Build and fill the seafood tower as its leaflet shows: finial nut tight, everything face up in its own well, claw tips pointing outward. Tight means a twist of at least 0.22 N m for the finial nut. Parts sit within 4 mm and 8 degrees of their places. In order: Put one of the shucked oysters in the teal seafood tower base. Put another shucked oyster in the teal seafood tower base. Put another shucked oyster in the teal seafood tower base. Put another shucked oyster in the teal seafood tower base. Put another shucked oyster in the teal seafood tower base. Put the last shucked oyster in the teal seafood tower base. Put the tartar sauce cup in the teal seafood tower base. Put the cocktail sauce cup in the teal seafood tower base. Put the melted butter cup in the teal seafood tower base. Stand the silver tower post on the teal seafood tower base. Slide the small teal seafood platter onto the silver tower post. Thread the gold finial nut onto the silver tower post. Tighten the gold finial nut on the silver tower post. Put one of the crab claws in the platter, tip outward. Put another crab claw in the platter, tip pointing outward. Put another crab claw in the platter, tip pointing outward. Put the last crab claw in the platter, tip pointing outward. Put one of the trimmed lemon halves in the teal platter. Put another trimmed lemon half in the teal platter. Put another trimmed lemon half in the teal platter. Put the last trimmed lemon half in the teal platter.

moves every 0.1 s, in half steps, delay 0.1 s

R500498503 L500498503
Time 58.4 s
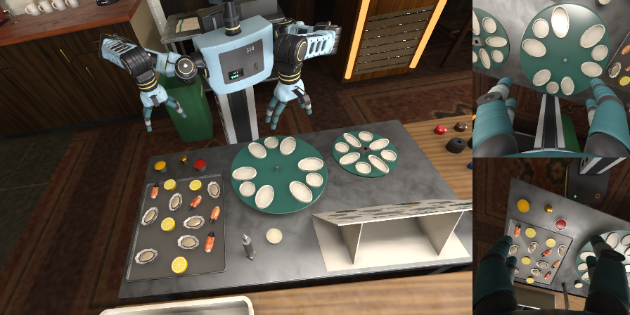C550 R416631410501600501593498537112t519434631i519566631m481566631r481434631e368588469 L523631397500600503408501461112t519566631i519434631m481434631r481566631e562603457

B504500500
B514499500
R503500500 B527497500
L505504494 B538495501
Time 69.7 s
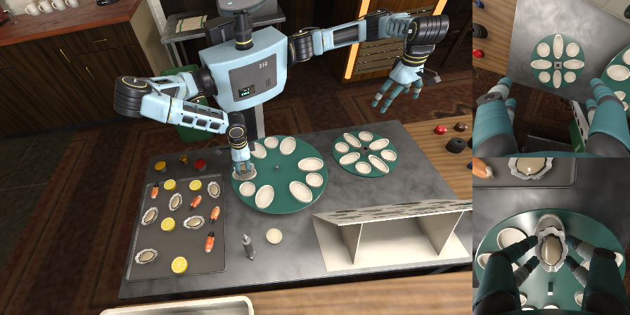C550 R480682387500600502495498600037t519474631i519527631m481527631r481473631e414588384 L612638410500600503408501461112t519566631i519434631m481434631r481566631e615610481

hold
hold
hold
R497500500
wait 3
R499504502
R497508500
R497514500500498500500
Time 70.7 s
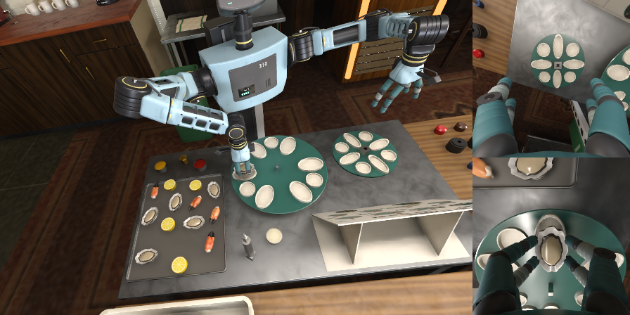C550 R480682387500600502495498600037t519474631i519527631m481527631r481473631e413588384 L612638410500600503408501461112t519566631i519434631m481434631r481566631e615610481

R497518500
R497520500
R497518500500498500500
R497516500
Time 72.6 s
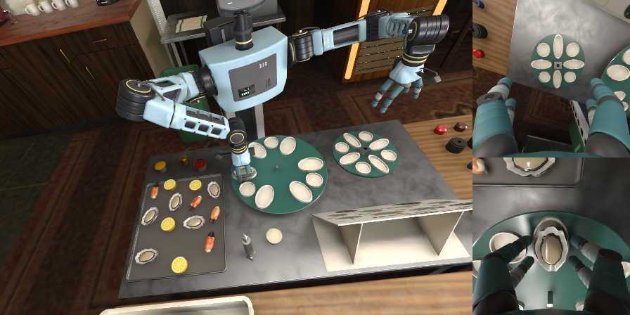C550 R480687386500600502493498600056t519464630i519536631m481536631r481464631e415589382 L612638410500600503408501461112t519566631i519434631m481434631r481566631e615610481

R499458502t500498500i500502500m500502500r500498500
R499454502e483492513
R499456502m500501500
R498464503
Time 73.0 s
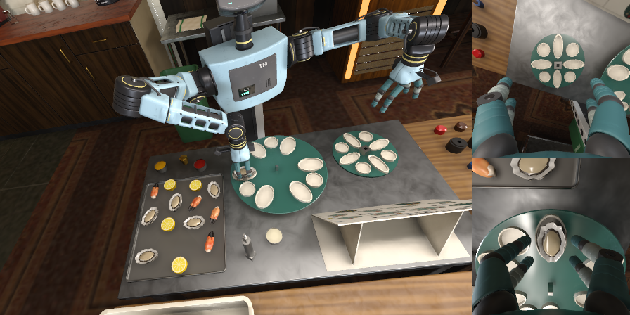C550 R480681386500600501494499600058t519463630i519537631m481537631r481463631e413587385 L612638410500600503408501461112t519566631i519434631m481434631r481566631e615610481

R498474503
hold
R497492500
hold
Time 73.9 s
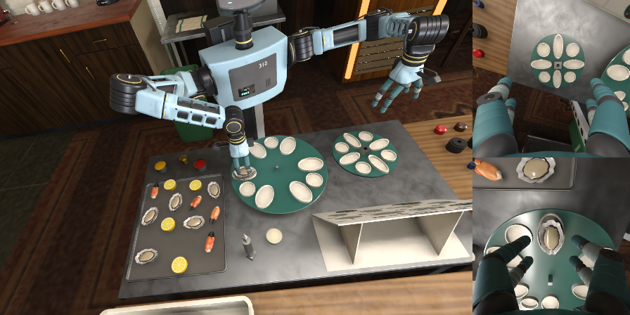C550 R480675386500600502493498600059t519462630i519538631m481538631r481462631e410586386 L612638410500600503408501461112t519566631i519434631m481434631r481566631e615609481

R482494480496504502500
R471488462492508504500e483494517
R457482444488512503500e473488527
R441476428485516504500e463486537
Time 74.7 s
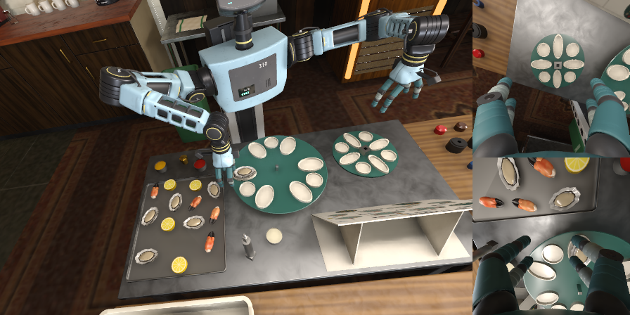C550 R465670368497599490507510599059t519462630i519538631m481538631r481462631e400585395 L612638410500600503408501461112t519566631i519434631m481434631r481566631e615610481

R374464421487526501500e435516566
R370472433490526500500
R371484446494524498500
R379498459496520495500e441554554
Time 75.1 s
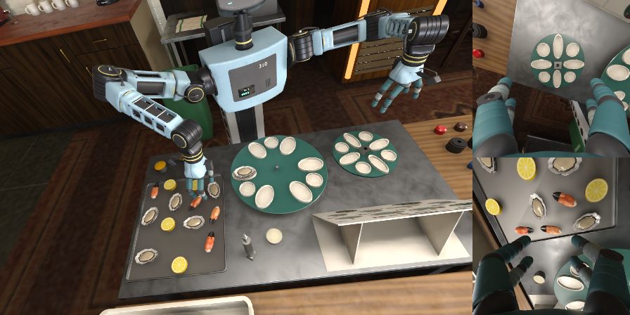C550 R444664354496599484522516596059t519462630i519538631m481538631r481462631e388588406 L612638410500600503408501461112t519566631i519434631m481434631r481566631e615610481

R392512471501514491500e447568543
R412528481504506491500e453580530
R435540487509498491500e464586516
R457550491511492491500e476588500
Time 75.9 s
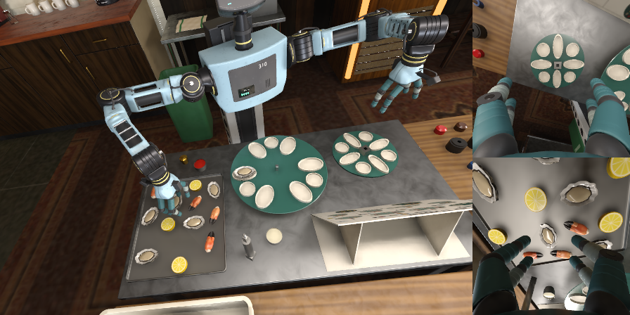C550 R424675347507599493522505597059t519462630i519538631m481538631r481462631e375612414 L612638410500600503408501461112t519566631i519434631m481434631r481566631e615610481

R521538488508470503500
R525528486506470505500
R522520486504470508500
R518514486503474510500
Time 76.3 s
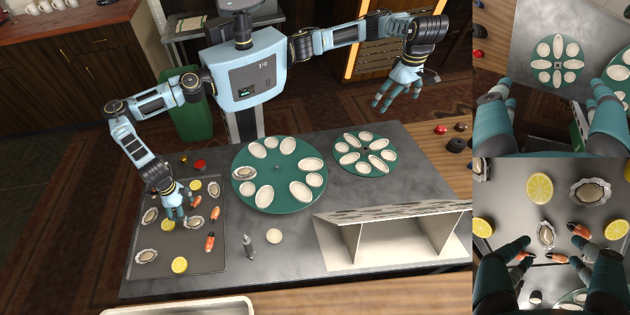C550 R427681345507600500504500600059t519462630i519538631m481538631r481462631e378620408 L612638410500600503408501461112t519566631i519434631m481434631r481566631e615609481

R514508488501476508500e518514469
R510504490501480508500e514510473
R506502492500484507500
R503500492500490507500
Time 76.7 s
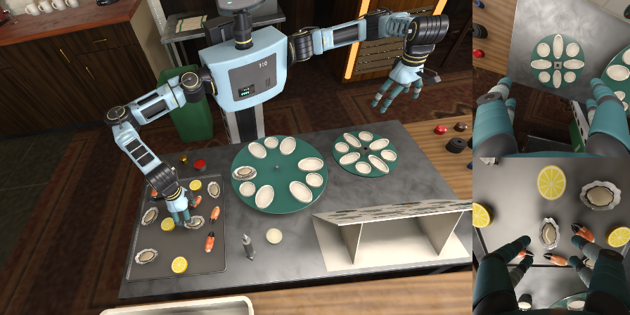C550 R429683343502600502491498600059t519462630i519538631m481538631r481462631e381622403 L612638410500600503408501461112t519566631i519434631m481434631r481566631e615609481

hold
hold
hold
hold
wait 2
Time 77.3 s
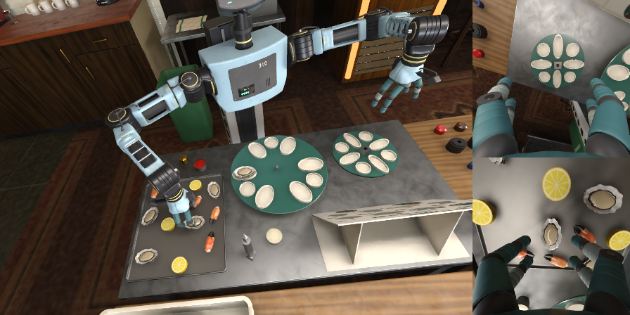C550 R429683342499600502488498599059t519462630i519538631m481538631r481462631e382623401 L612638410500600503408501461112t519566631i519434631m481434631r481566631e615609481

R500498503
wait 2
R500508503
R500520503t500501501i500499500r500501501
R499536502
R499546502500502500500i500498500m500498500r500502500
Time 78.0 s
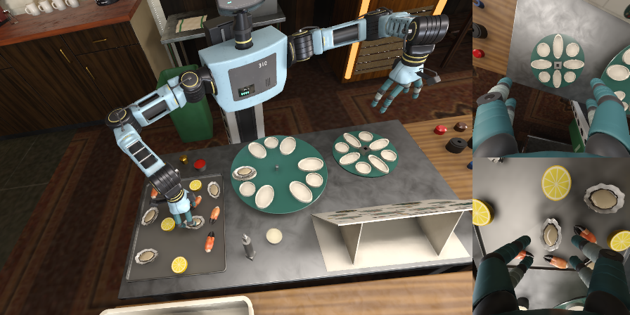C550 R429685342499600502488498599059t519462631i519538631m481538631r481462631e382623401 L612638410500600503408501461112t519566631i519434631m481434631r481566631e615609481

R499554502t500501500i500499500m500499500r500501500
R500556503498502499500
R502552501
R500544503
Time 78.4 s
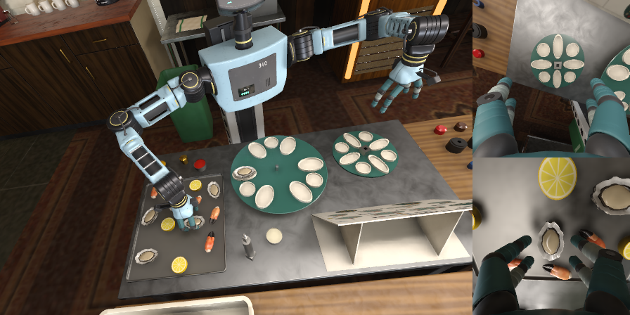C550 R429694342499600502489498599057t519464631i519537631m481537631r481464631e383625400 L612638410500600503408501461112t519566631i519434631m481434631r481566631e615609481

R499534502
R499526502
hold
hold
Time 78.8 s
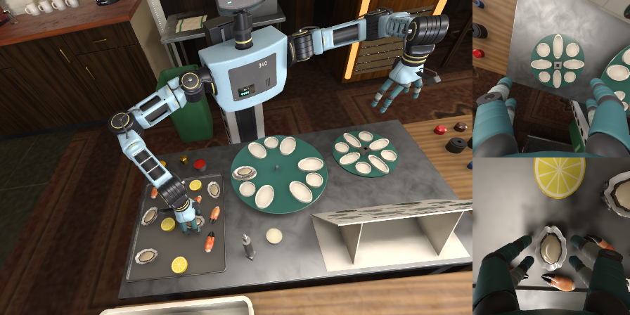C550 R429700342500600502489498599057t519464631i519537631m481537631r481464631e383627399 L612638410500600503408501461112t519566631i519434631m481434631r481566631e615609481

R500500503
Rt500505500i500495500m500495500r500505500
hold
Rt500505500i500495500m500495500r500505500
Rt500505500i500495500m500495500r500505500
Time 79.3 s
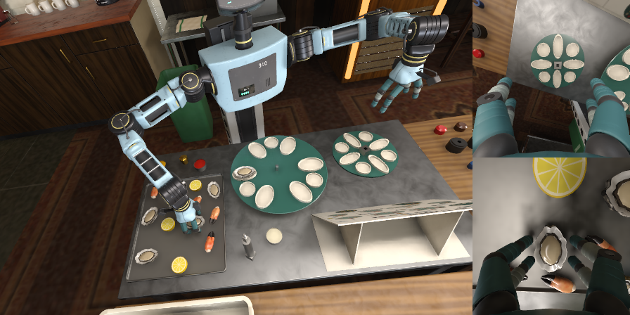C550 R429701342500600501489499599051t519467631i519534631m481534631r481466631e383627399 L612638410500600503408501461112t519566631i519434631m481434631r481566631e615609481

Rt500505500i500495500m500495500r500505500
Rt500505500i500495500m500495500r500505500
Rt500505500i500495500m500495500r500505500
Rt500501500i500499500m500495500r500502500
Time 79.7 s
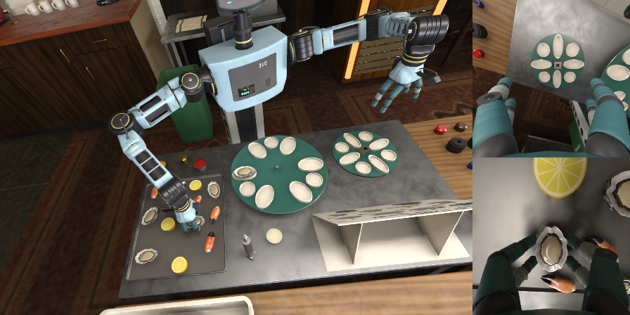C550 R429701342500600501489499599041t519472631i519529631m481529631r481471631e383627399 L612638410500600503408501461112t519566631i519434631m481434631r481566631e615609481

Rt500503499i500495499m500496499r500505499
Rt500507498i500488497m500490497r500511497
Rt500512497i500482495m500484495r500517495
Ri500482495m500483495r500517495
Rt500511497
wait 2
R499490502
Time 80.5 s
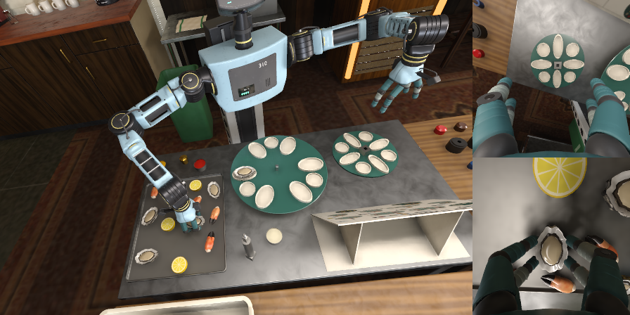C550 R429701342500600501489499599038t519474631i519528631m481527631r481473631e383627399 L612638410500600503408501461112t519566631i519434631m481434631r481566631e615609481

R499480502
R499462502
R500444503
R505422504
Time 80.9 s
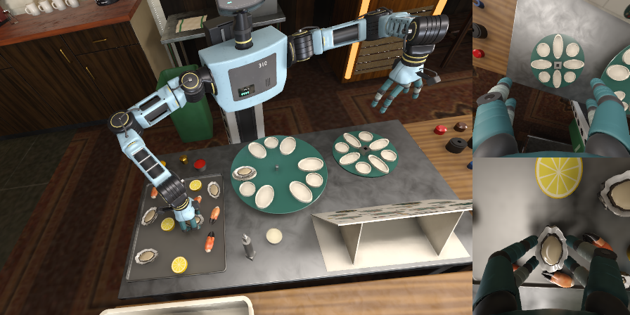C550 R429697342500600501489499599038t519474631i519528631m481527631r481473631e383626400 L612638410500600503408501461112t519566631i519434631m481434631r481566631e615609481

R514408508
R541416518
R570436529502502501500
R595462539
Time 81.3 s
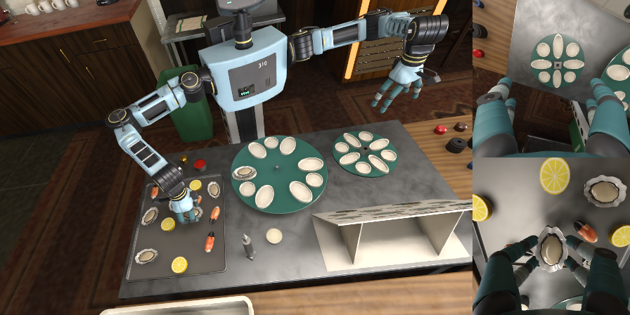C550 R433683344500600501489499599038t519474631i519528631m481527631r481473631e382624400 L612638410500600503408501461112t519566631i519434631m481434631r481566631e615609481

R605480546
R609488547
R609490547501502498500
R609490547e555520448
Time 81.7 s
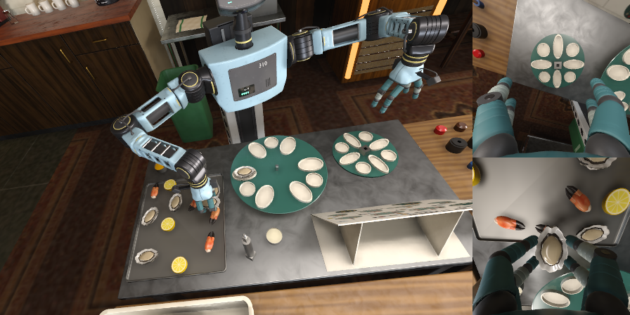C550 R451679351499600501490498599038t519474631i519528631m481527631r481473631e387627394 L612638410500600503408501461112t519566631i519434631m481434631r481566631e615609481

R608492549
R608494549
R610494550
R611494551500502500500
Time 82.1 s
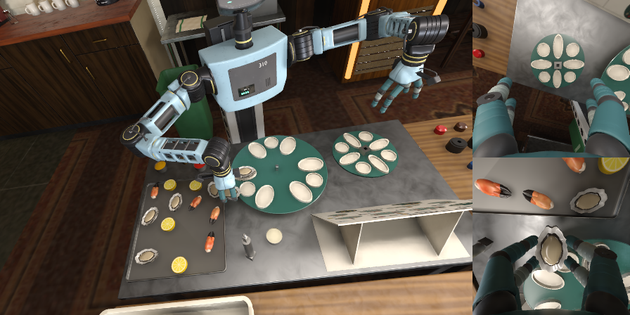C550 R469678358499600502490498600038t519474631i519528631m481527631r481473631e397630386 L612638410500600503408501461112t519566631i519434631m481434631r481566631e615609481

R612494549
R612494549
R614494551500502497500
R614494551
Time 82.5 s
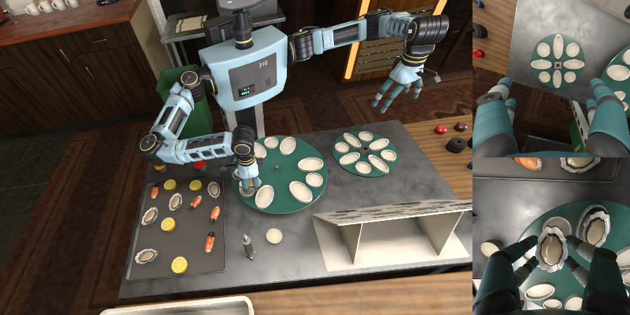C550 R488677366498600502491498600037t519474631i519528631m481527631r481473631e412635377 L612638410500600503408501461112t519566631i519434631m481434631r481566631e615609481

R614496548e609504473
R611494548e610488478
R610492550501502498500e608476484
R610492550
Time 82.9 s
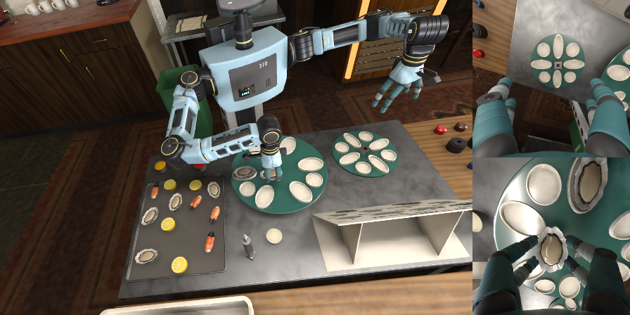C550 R508677374499600502492498600037t519474631i519528631m481527631r481473631e430636372 L612638410500600503408501461112t519566631i519434631m481434631r481566631e615609481

R610494550
R611494548
R609492547498502499500
R609496547
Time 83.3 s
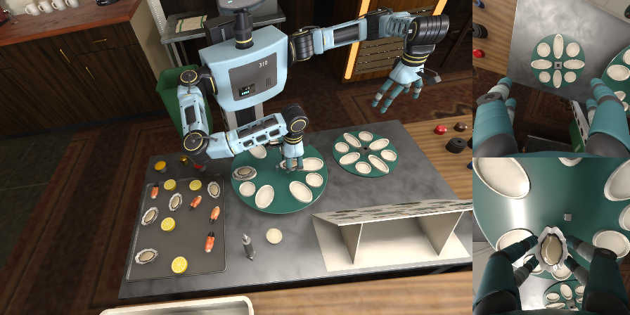C550 R527676382499600502493498600037t519474631i519528631m481527631r481473631e449633372 L612638410500600503408501461112t519566631i519434631m481434631r481566631e615609482

R603506545
R580528536
R554546524
R526556512
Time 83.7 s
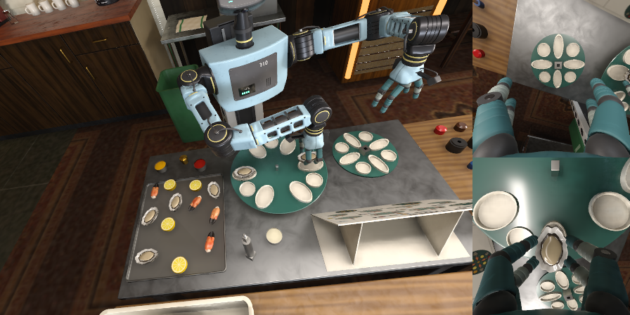C550 R543678390498600502494498600037t519474631i519528631m481527631r481473631e467632377 L612638410500600503408501461112t519566631i519434631m481434631r481566631e615609481

R509552504
R502540501
R499526502500500497500
hold
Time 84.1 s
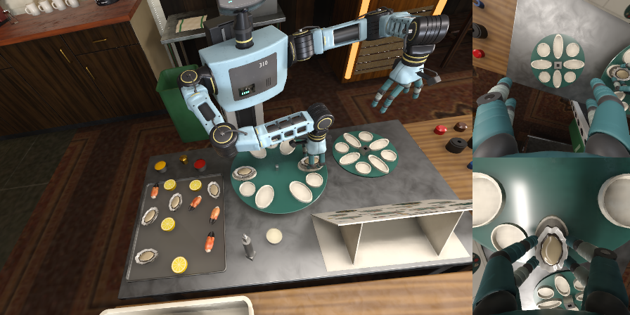C550 R546687390499600502494498600037t519474631i519528631m481527631r481473631e470636379 L612638410500600503408501461112t519566631i519434631m481434631r481566631e615609481

hold
hold
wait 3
R494500501
hold
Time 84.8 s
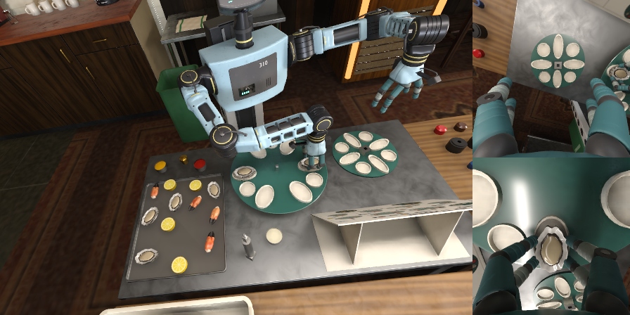C550 R546688390500600502494498600037t519474631i519528631m481527631r481473631e470636379 L612638410500600503408501461112t519566631i519434631m481434631r481566631e615609481

hold
hold
R497498500
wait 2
Rt500505499i500491498m500492498r500508498
Rt500501500i500501500m500501500r500501500
Rt500498500i500502500m500502500r500498500
Rt500496500i500504500m500504500r500496500
Rt500490500i500508500m500508500r500491500
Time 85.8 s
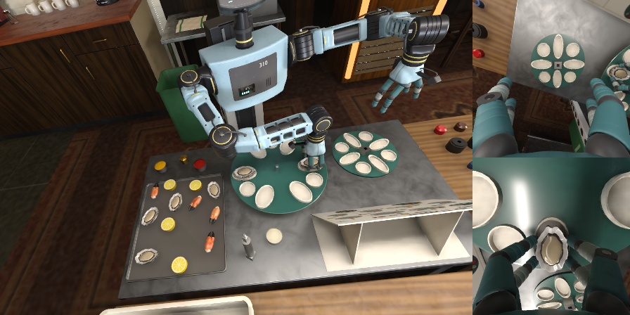C550 R546688390500600502494498600040t519473631i519530631m481529631r481473631e469636379 L612638410500600503408501461112t519566631i519434631m481434631r481566631e615609481

Rt500490500i500508500m500508500r500491500
Rt500493500i500505500m500506500r500494500
Rt500498500m500502500
hold
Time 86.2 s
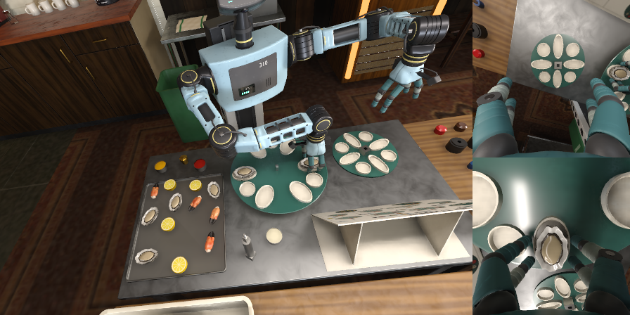C550 R546688390500600502494498600057t519463631i519537631m481536631r481464631e469636379 L612638410500600503408501461112t519566631i519434631m481434631r481566631e615609481

hold
R497484500
R494466501
R488444496
R477432491
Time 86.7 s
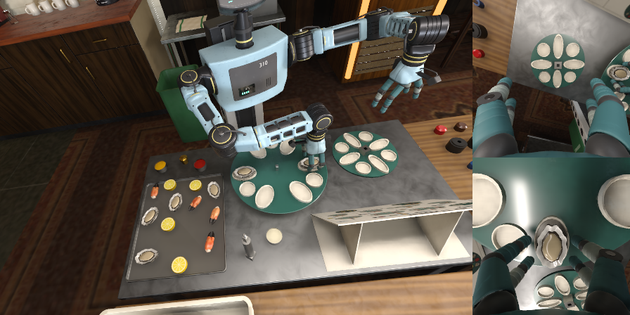C550 R545684390500600501494499600057t519463631i519537631m481536631r481464631e469635379 L612638410500600503408501461112t519566631i519434631m481434631r481566631e615609481

R448440477
R420458464
R399478452
R390490447
